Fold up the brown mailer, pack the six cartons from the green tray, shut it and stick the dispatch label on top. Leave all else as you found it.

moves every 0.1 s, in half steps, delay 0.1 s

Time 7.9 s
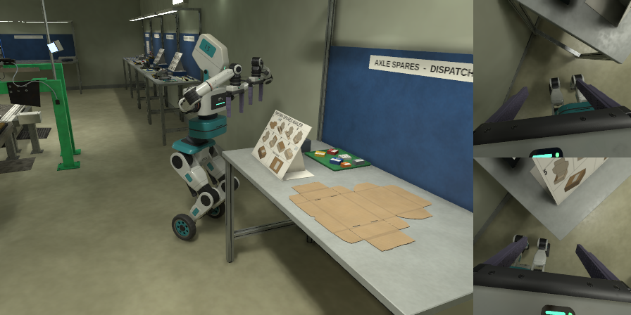C520 R496619769500600499448499415128e438585735 L529615845500600500448500414128e552580909

hold
R500496500 L500496500
R500486500e500486500 L500486500e500486500
R500472500e500470500 L500472500e500470500
R500460500e500460500 L500460500e500460500
R500450500e501456502 L500450500e499456498
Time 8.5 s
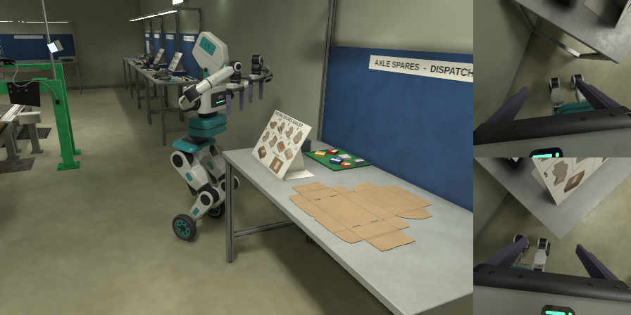C520 R496614769500600499448499415128e438581736 L529610845500600500448500414128e552576909

R500450500e501456502 L500450500e499456498
R500456500e501458502 L500456500e499458498
R500462500e500462500 L500462500e500460500
R500464500e500462500 L500464500e500462500
R500462500e500462500 L500462500e500462500
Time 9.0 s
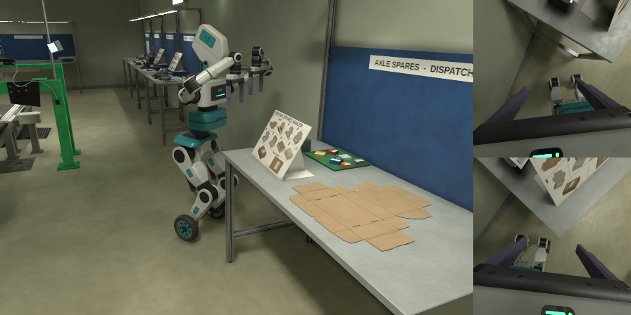C520 R496601769500600499448499415128e438569736 L529597845500600500448500414128e551564909

R500462500e500462500 L500462500e500462500
R500462500e500462500 L500462500e500462500
R500464500e500462500 L500464500e500464500
R500464500e500464500 L500464500e500464500
R500464500e500464500 L500464500e500464500
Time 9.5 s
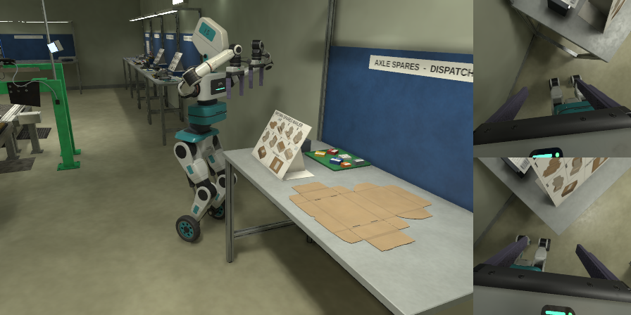C520 R496591769500600499448499415128e438559736 L529587845500600500448500414128e551554909

R500470500e499466498 L500470500e501466502
R500482500e498474497 L500482500e504474502
hold
hold
L500500500
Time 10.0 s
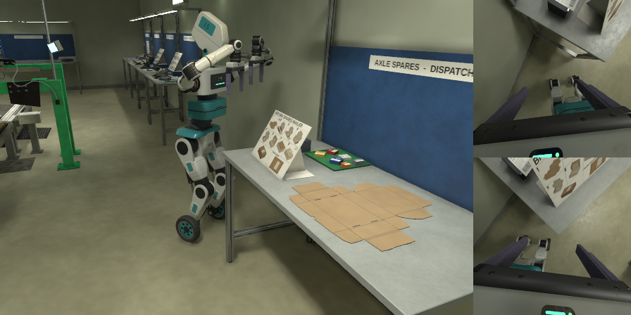C520 R496586769500600499448499415128e438551735 L529582845500600500448500414128e552546909

hold
hold
E500507
E501527
E501552
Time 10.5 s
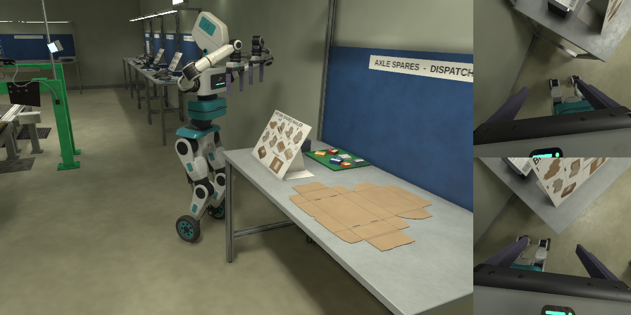C520 R496586769500600499448499415128e438552735 L529582845500600500448500414128e552547909

E502565
E502556
hold
hold
hold
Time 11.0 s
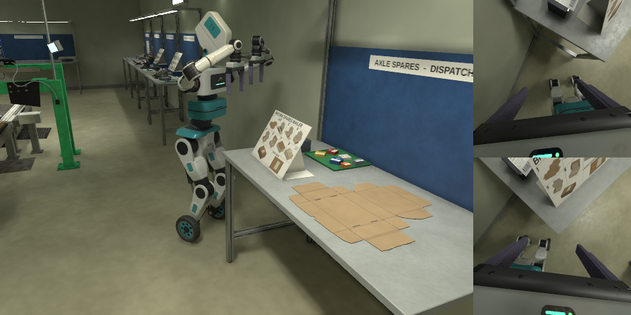C520 R496586769500600499448499415128e438552735 L529582845500600500448500414128e552547909

hold
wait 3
B500500499
B500500494
B499500488
B499500482
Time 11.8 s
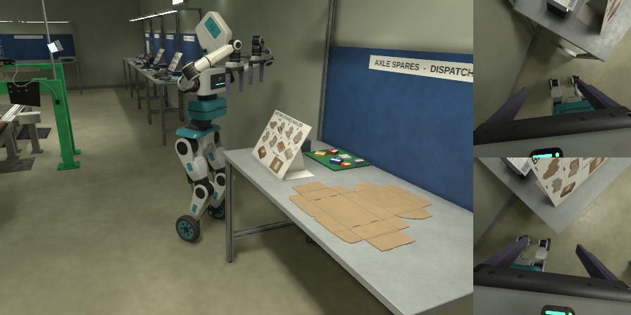C520 R495586768500600499447499415128e437552735 L529582844500600500447500415128e552547908

B498500475
B498500469
L499500498 B498500464
R499500498 B498500458
B497500452
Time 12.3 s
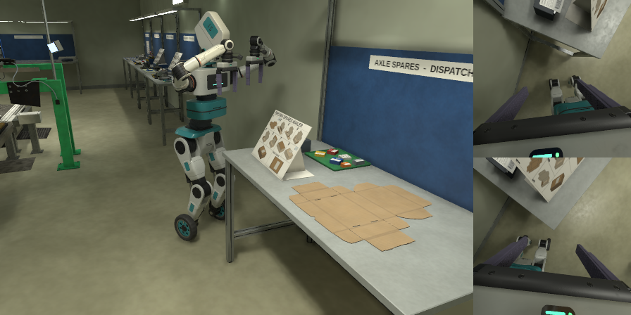C520 R483586763500600499437499422128e423552737 L525582834500600500438500422128e555547897

B497500447
B496500443
R499500501 B496500439
B496501435
L498500499 B496501430
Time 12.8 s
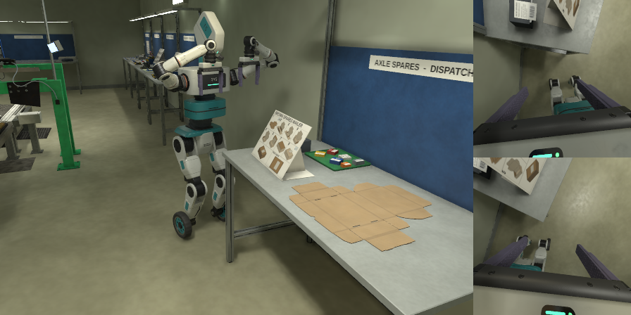C520 R458586757500600499422499438128e396552744 L515582817500600500422500437128e558547873

B496500427
R498500499 B495500424
B495500422
B495500420
B495501419
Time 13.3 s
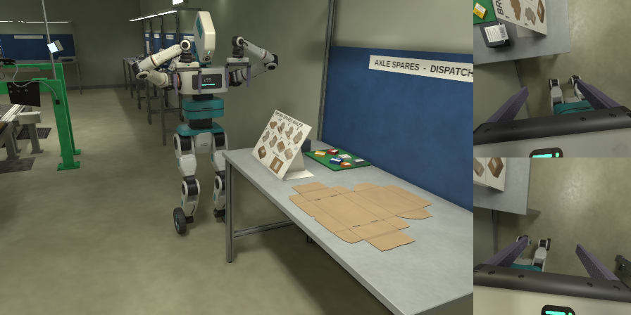C520 R428586757500600499408499460128e361552762 L499582800500600500409500459128e554547840

B495501417
B495500417
B495500417
B495500417
B495501418
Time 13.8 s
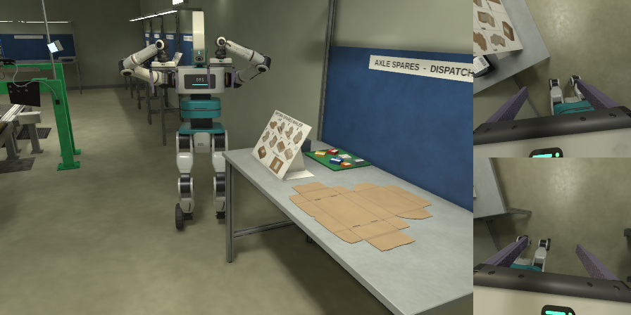C520 R390586769500600500400499494128e332552794 L471582785500600500400500493128e539546807

B495501419
B495500421
B495500424
B496500426
B496501429
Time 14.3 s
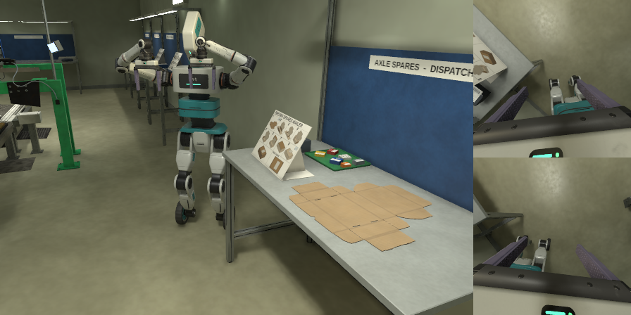C520 R362586790499600500403500524128e313552832 L444582781500600500403501524128e515546781

B496501433
B496500437
B497500441
B497500446
B497500451
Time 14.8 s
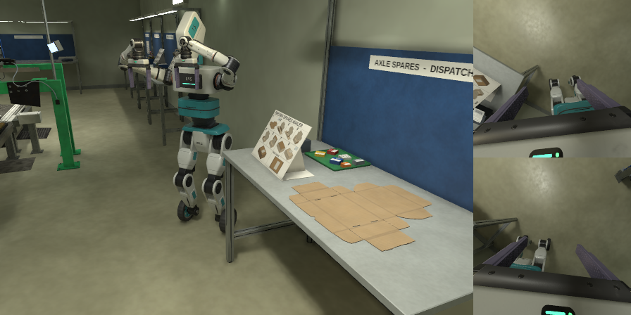C520 R344586813499600500412500547128e308552865 L422582783500600500412501547128e490546765

R502500499 L502500499 B497500456
B497500462
B498500467
R502500499 L502500499 B499500473
B499500479
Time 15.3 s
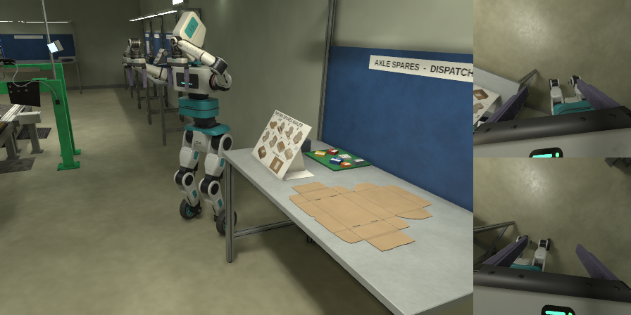C520 R337586827499600500420499559128e309552887 L410582787500600500419500559128e472547759

B499500486
R502498499 B499500492
hold
L502500499 B503500501
B506500503
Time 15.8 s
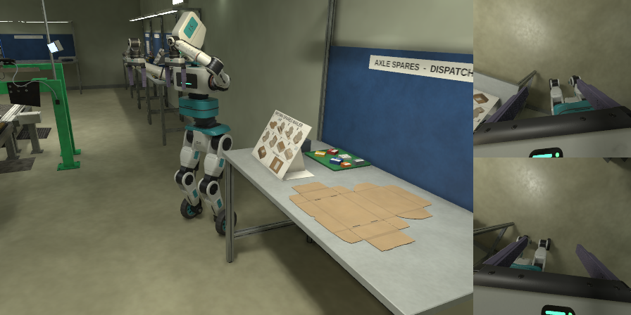C520 R336585832499600500422499563128e310552894 L406582789500600499422500563128e467547758

B510500504
B513500505
B517500506
B520500508
B523500509
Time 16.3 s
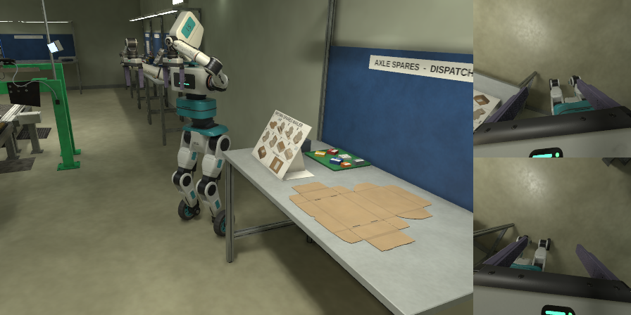C520 R333585826499600500421499562128e306552887 L404581783500600499421500561128e465547754

B526500510
B530501511
B533501513
B536500514
B539500516
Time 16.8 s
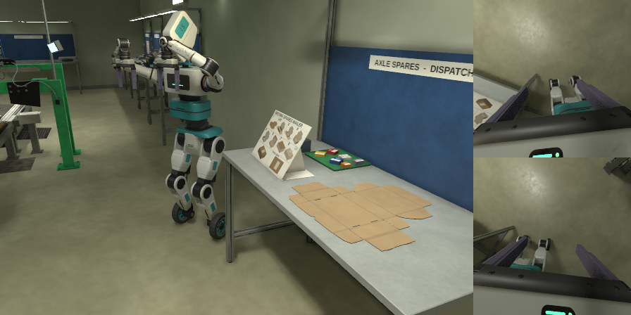C520 R326585809499600500419499559128e296552869 L398581770500600499418500558128e461547743

B542501517
B545501517
B547501518
B550501520
B553501521
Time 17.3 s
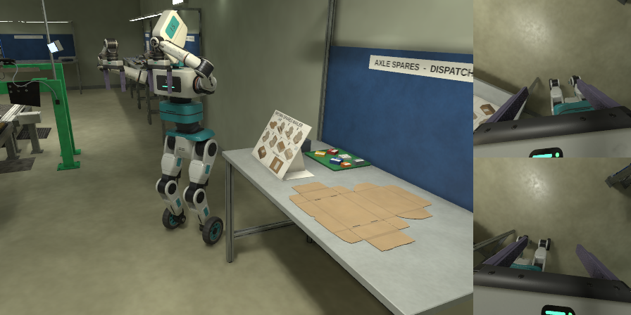C520 R315586780499600500415499553128e282552841 L390582746500600499414500552128e455547726

B555501522
B557501522
B559501523
B562501524
B564502525
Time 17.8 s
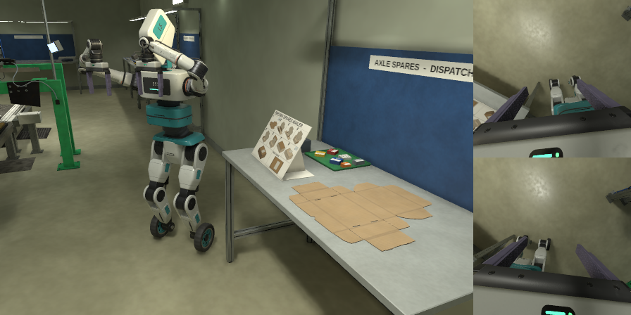C520 R304585745499600500411499545128e267552803 L382581718500600499410500544128e449547703

B565502526
B567502526
R500500500 B569501527
B570501527
B571502528
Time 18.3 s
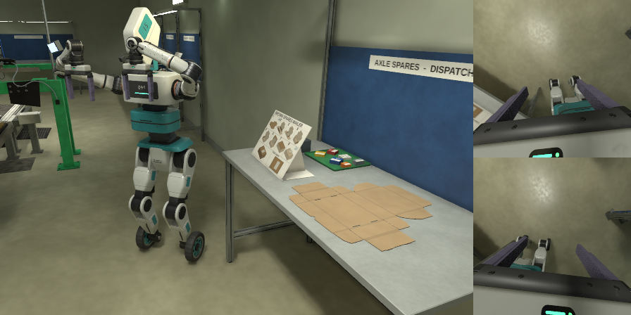C520 R297585706499600500407499537128e254552757 L377581687500600499407500536128e444547676

R502500499 B572502528
B573502529
B573502529
B574502529
B575502529
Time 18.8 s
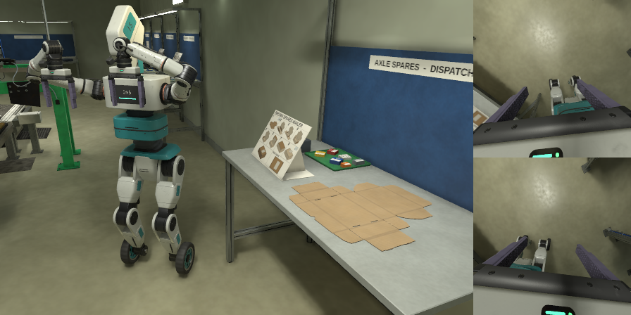C520 R292586655499600500403499525128e244552705 L375582645500600500403500524128e443547645

B575502530
B575502530
B574502529
B574502529
B574502529
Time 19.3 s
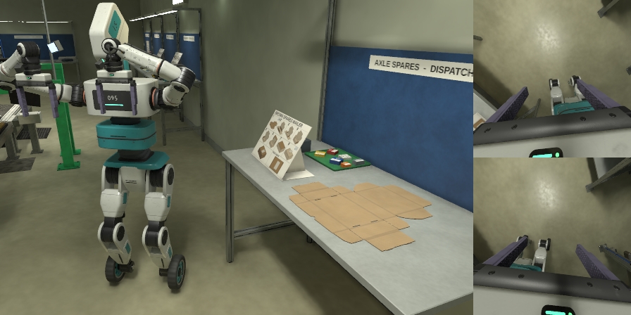C520 R294586606499600500401499514128e240552651 L377582605500600500401500513128e444547614

B574502529
B573502529
B572502528
B571502527
B570502527
